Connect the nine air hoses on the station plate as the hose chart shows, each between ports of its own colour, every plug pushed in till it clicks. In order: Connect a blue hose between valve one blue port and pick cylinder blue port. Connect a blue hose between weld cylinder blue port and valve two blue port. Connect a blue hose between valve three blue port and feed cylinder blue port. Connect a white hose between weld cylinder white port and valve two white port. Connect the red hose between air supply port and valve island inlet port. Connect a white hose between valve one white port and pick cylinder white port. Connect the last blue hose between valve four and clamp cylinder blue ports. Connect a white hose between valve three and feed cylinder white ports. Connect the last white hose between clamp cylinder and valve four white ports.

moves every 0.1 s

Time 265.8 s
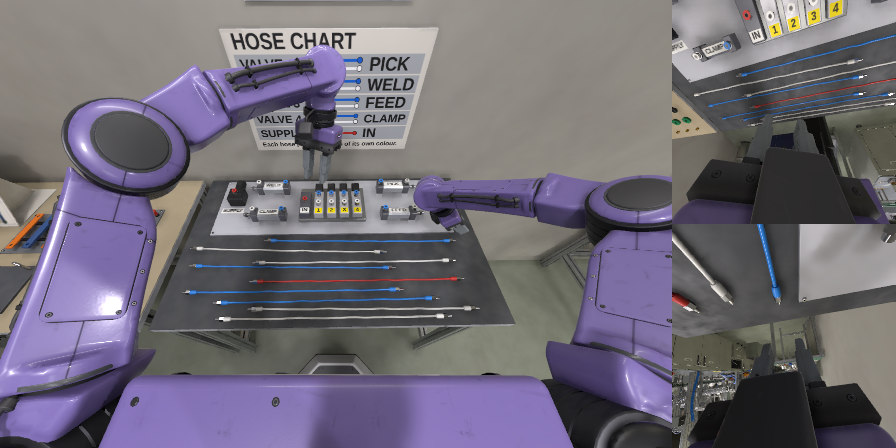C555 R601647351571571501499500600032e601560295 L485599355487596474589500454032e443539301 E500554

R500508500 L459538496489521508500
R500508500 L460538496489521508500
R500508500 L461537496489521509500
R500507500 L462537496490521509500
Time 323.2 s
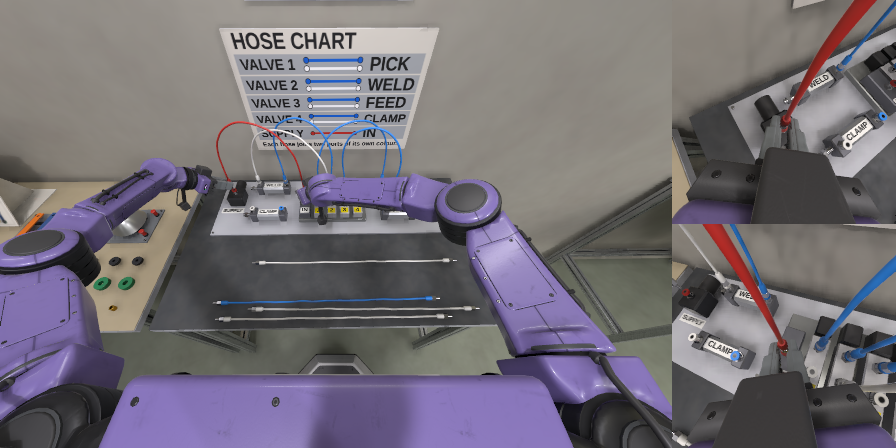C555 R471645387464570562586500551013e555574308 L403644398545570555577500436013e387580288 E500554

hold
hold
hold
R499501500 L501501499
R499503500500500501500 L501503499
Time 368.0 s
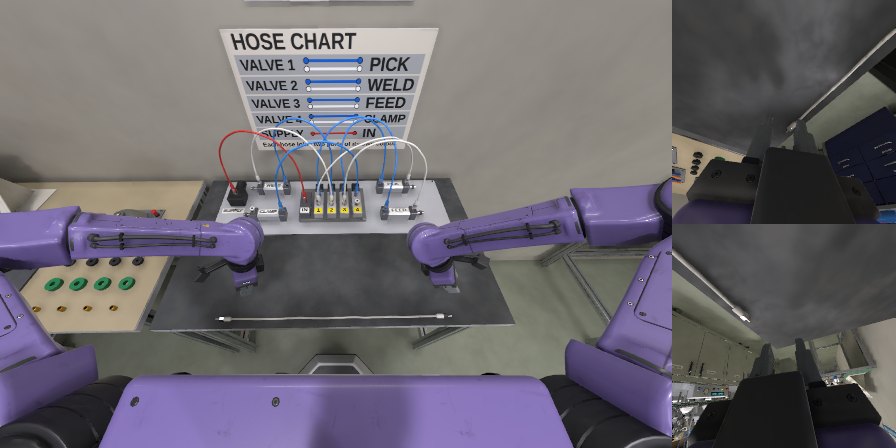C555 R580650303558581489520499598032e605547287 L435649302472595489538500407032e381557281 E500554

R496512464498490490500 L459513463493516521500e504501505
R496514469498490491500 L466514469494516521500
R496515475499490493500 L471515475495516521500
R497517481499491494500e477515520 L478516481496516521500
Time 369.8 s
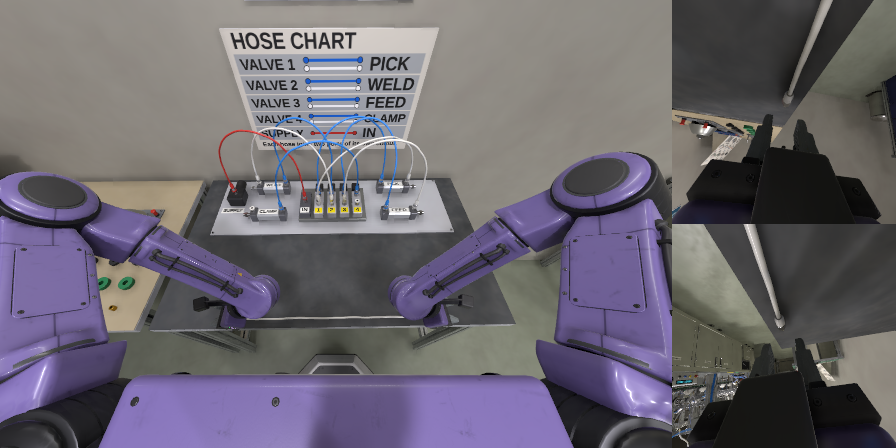C555 R578659288571570502497499600032e589555300 L418659287430571498503500400032e399560297 E500554

hold
R499506501500501500500 L499506500
R499513501500502500500 L499513500500501500500e502512503
R499518501 L499519499e503519504
R499520500499502500500 L499521500
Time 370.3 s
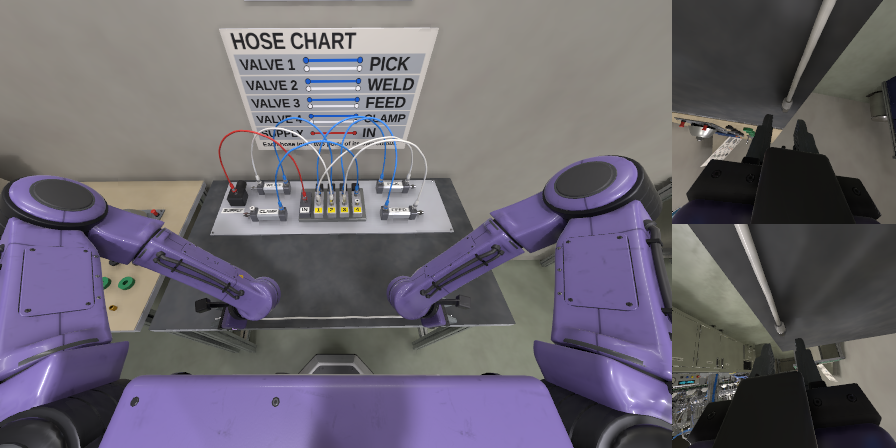C555 R578662289571570501499499600032e588557301 L418662287429571498502500400032e400563298 E500554

R499518500 L500518500500501500500
R499514500 L500514500
R500509500 L500509499
R500505499 L500506499
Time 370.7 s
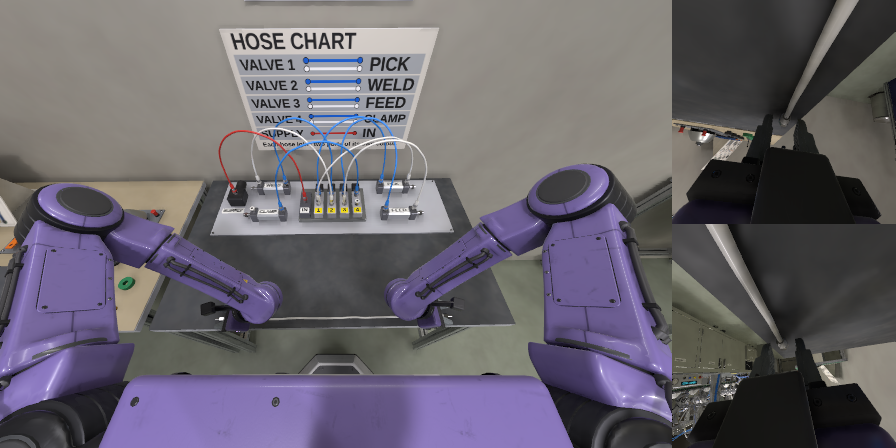C555 R578668288571570500500500600032e587562302 L418667287429571499501500400032e401567299 E500554

hold
R500501500
hold
R500501500500500501468 L500502500500500500468
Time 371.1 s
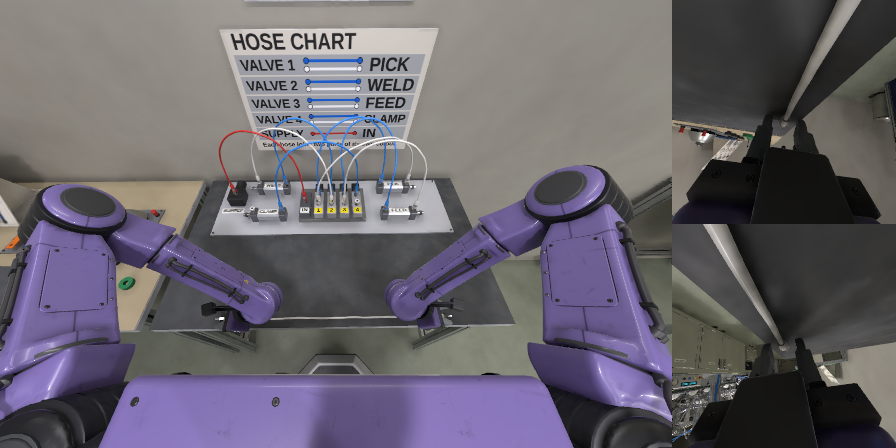C555 R578668289571570500500500600032e587562303 L418668287429570499501500400032e401567300 E500554

hold
hold
R500501500500500500500
R500501500
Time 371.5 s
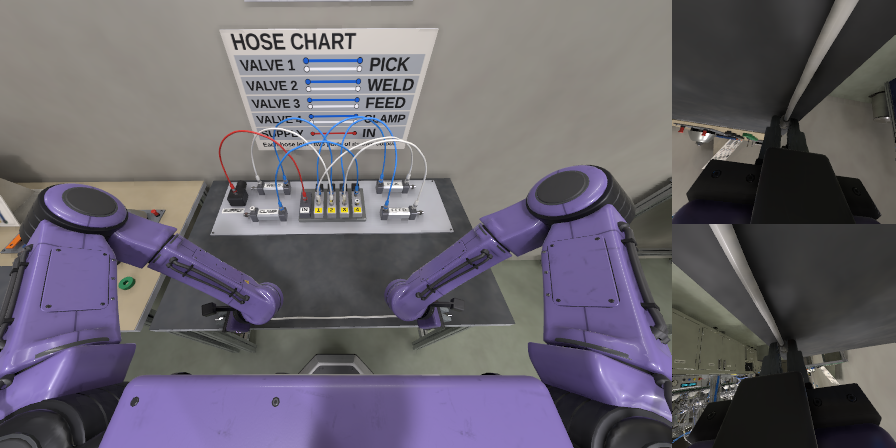C555 R577668289571571500500500600013e587562303 L418668287429570499501500400013e401567300 E500554

Re503504499
hold
hold
hold
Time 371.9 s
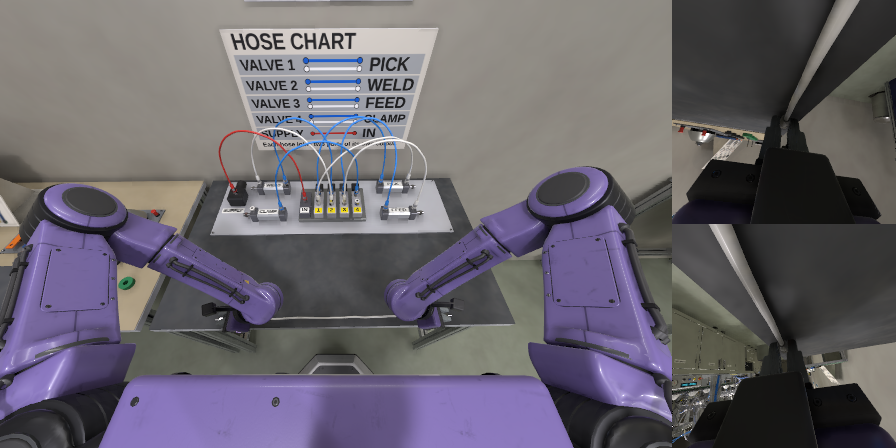C555 R577668289571570500500500600013e588562303 L418668287429570499501500400013e401567300 E500554

hold
R500492501500502503500 L499492502500498497500
R499481503500504507500 L499482503500496495500
R496466506501508513500 L498466506500493491500e465472471
R493456509501510517500 L498456509501491489500e455467459
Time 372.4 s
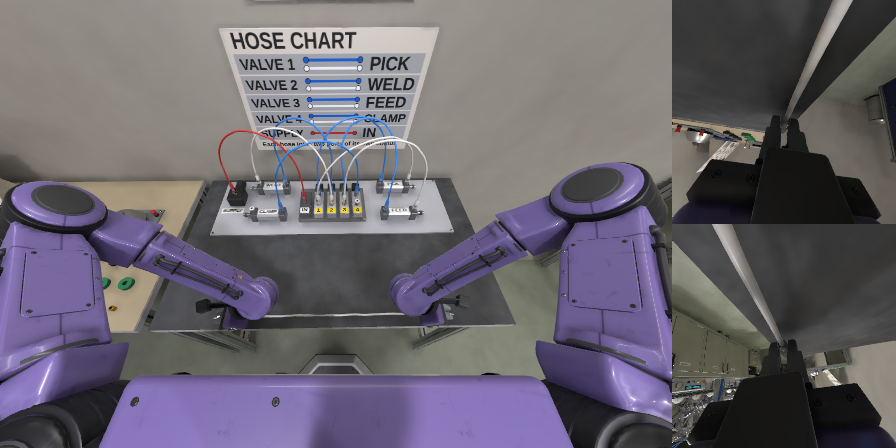C555 R577663289566575498504500600013e594557298 L418663287432574496505499400013e396562295 E500554

R490454514502512520500 L497453515502490486500
R486456521502513520500e550476450 L496455522502490485500
R482460529503514520500 L495460530502490484500
R478464536504514520500 L494464537503490484500
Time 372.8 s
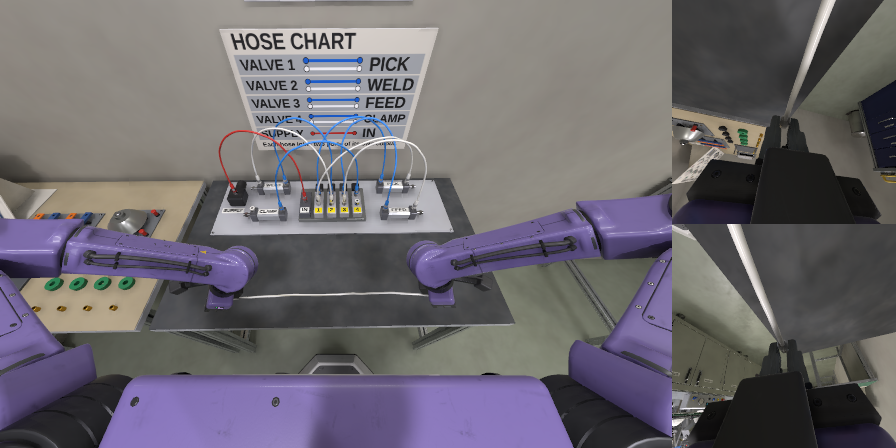C555 R573649295547588492518500598013e610548283 L416648294446584491516500401013e380554279 E500554

R474469543505514520500 L494469543504489483500
R471472548506514520500 L494473547504489483500e481507469
R468476552506514520500 L494477551505490483500
R466480556507514520500e498504505 L493481555505490483500
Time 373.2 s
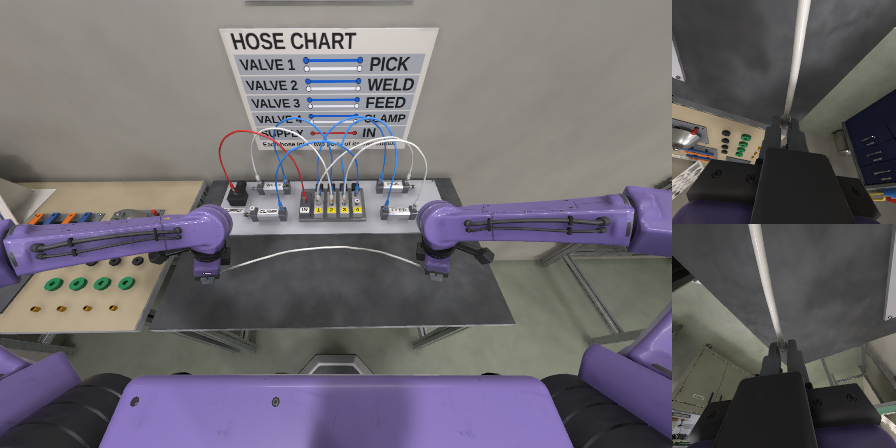C555 R564639310525596491534500594013e614546278 L415639309464593489528499404013e373555267 E500554

R464484559508514519500e494506511 L494485558506490483500
R463488562509515519500e491507515 L495489560507490482500
R463491562510515518500e488508517 L497492559508490482500
R462492562511515518500e487509518 L499494559509490482500
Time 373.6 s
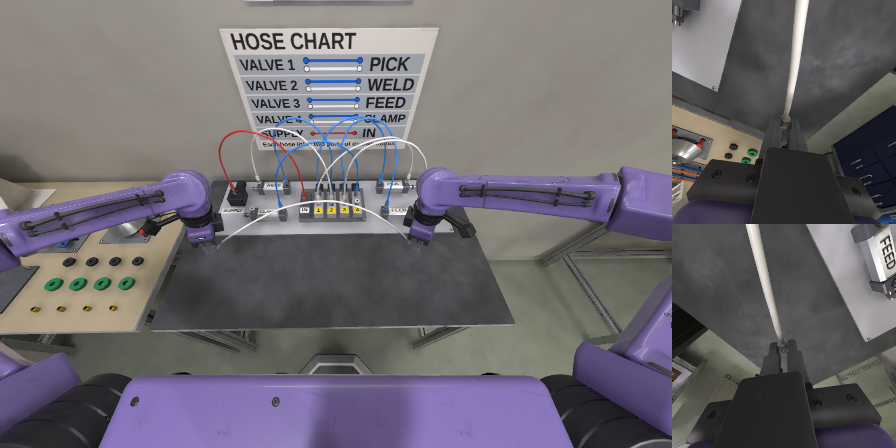C555 R552635329504600498549500587013e611548282 L413635327484598492538499408013e373556267 E500554

R462495561512515518500 L500496558509490483500
R463497559512515517500 L502498556510490483500
R465500557513515517500 L503500554511490483500
R466502554514515516500 L504503552511490483500
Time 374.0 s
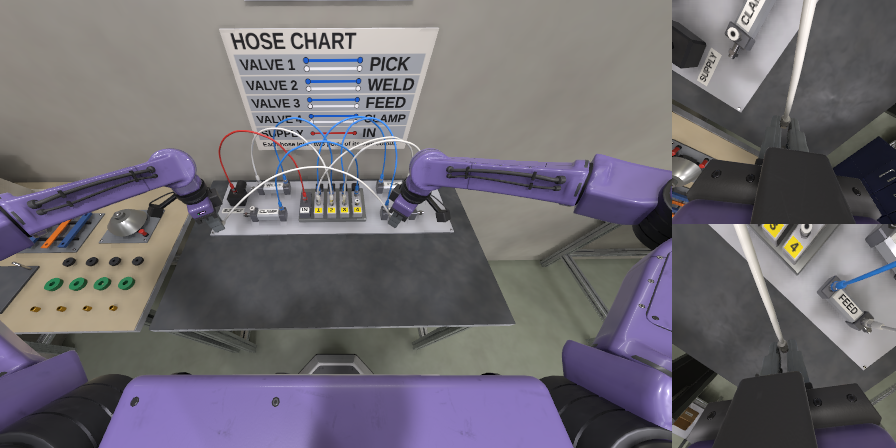C555 R540634348486598511563500578013e606550288 L414634346504600501548499412013e376557272 E500554

R468504550514515515500e487513515 L506504548511490483500
R470506547515515515500e487515515 L507506544512490483500
R472507543515515514500 L509507540513489484500
R475509540516516514500 L510509536513489484500
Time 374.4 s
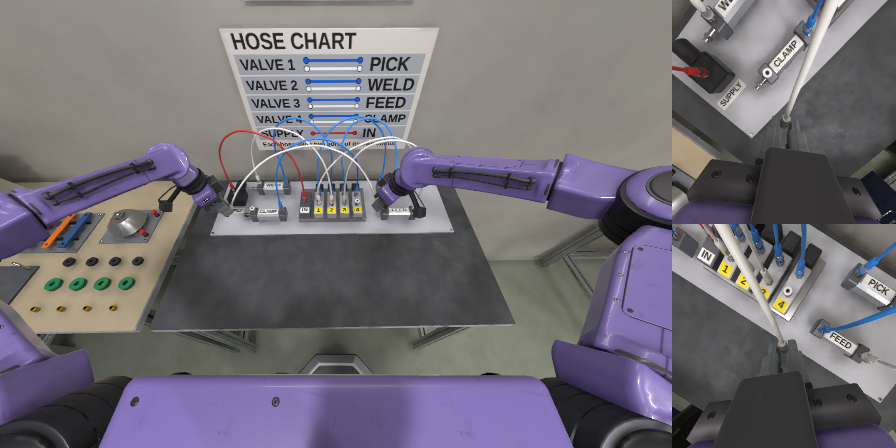C555 R530635365474592529575500566013e601554293 L416636360522597515558499418013e377560276 E500554

R477510536517515513500 L511510531513490484500
R480511532517514512500 L511511528514490484500e496519498
R482512528517510512500 L510513524515489484500
R483512524516507511500 L511514521515489484500
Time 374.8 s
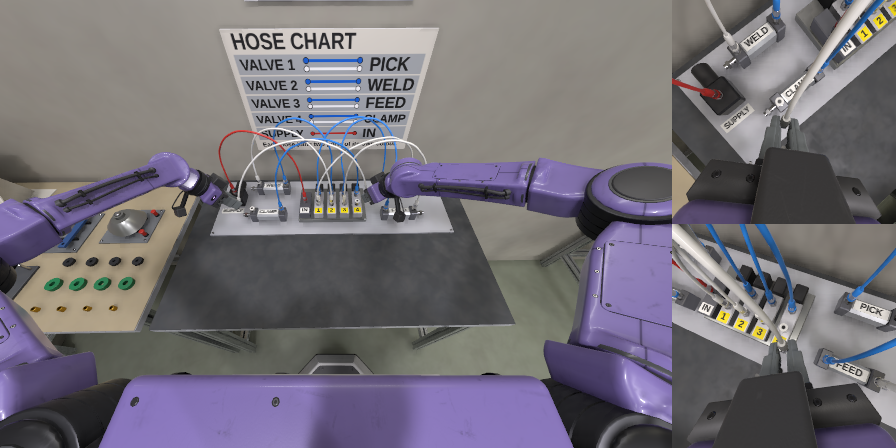C555 R524638376469581550585500553013e596556297 L419639370535588531567500426013e377565276 E500554

R485514520514503509500 L511515517516489484500
R488515516510502507500 L511516514516490485500
R491516512507500504500 L510516511514491488500
R493515509 L507515508510493491500
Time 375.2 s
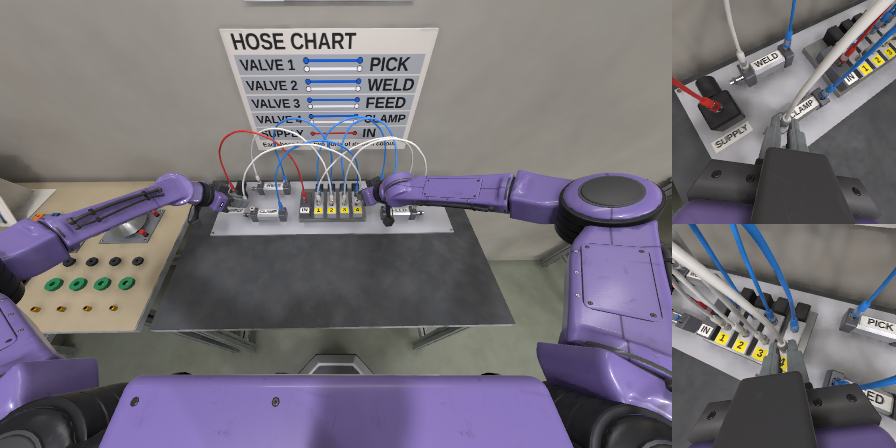C555 R520642382464572560586500551013e594563299 L422643375544576548574500433013e375571274 E500554

R495510505502500501500 L505511504506496495500
L503506501503498497500
hold
hold
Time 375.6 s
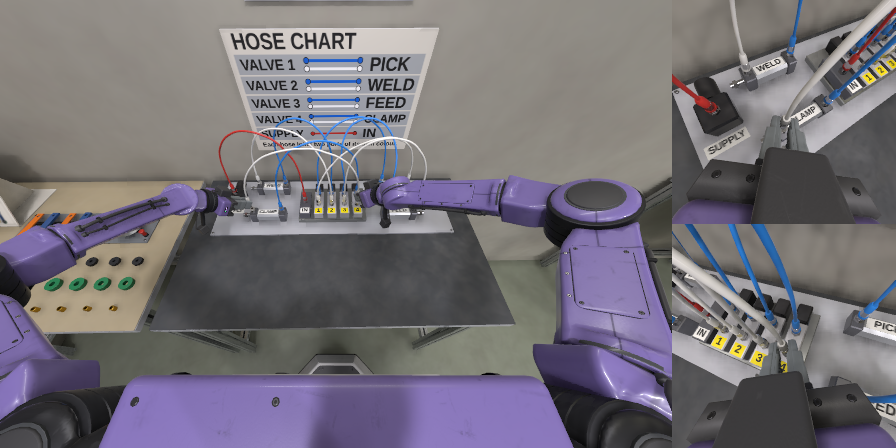C555 R518645384464570562586500551013e593566300 L423646377546570555577500436013e375573274 E500554

hold
hold
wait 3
R501501500 L500501500
R501504500 L500503500
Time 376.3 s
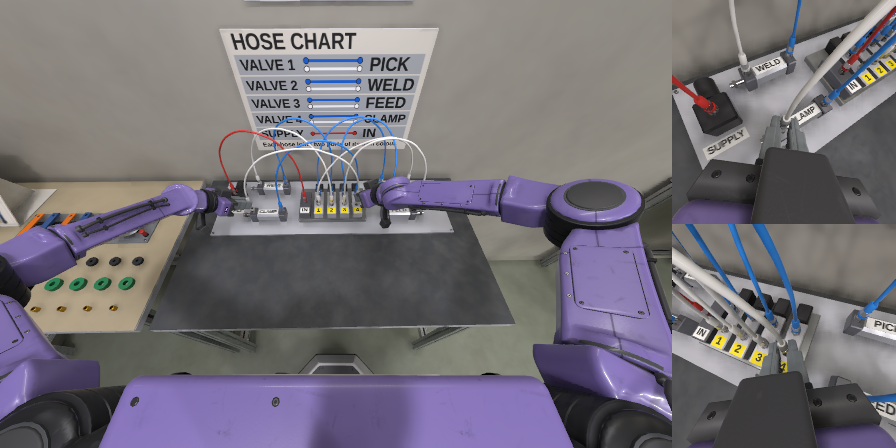C555 R518645384464570562586500551013e593566300 L424646377546570555577500436013e375573274 E500554

R501506501 L501505500
R500507501 L501506500
R500507501 L500507499
R500507500 L500507499
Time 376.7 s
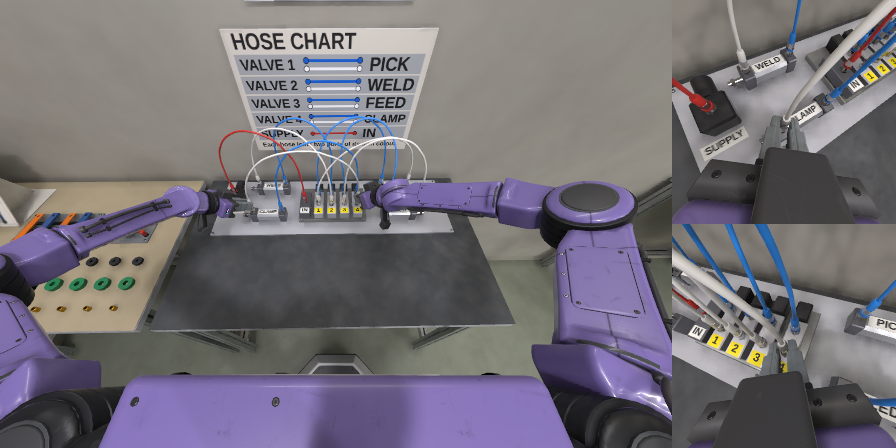C555 R518647384464570562586500551013e593567300 L424648377546570555577500436013e375574274 E500554

R500507500 L500507499
R500507499 L500507500
R501508500 L500508500
R501509500 L500509500
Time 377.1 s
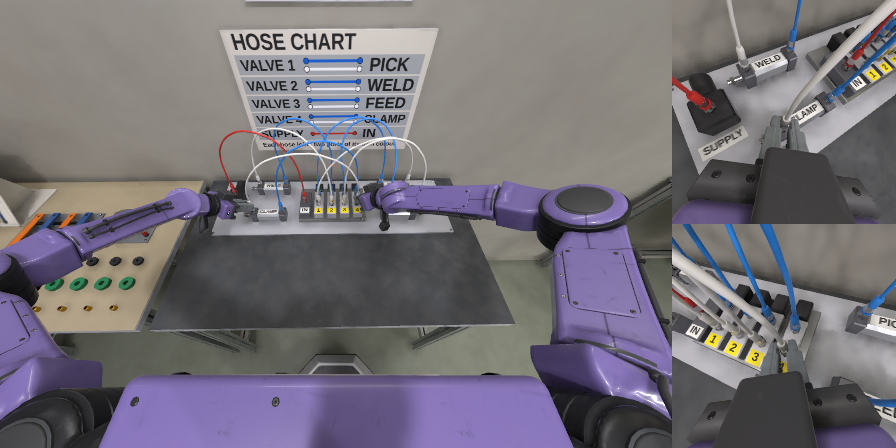C555 R518649385463569562586500551013e593569301 L424650377546569556577500437013e375575275 E500554

R500510500 L500510500
R501510500 L500510500
R501512500 L500512500
R501514500 L500514500
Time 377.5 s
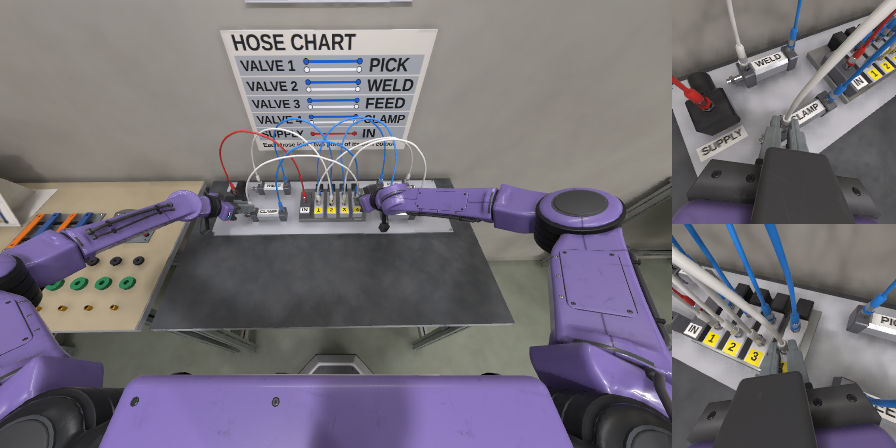C555 R518650385463568563586500551013e593571302 L424651378546568557577500437013e375576276 E500554

R501514500 L500514500
hold
hold
hold
R501506500 L499505500
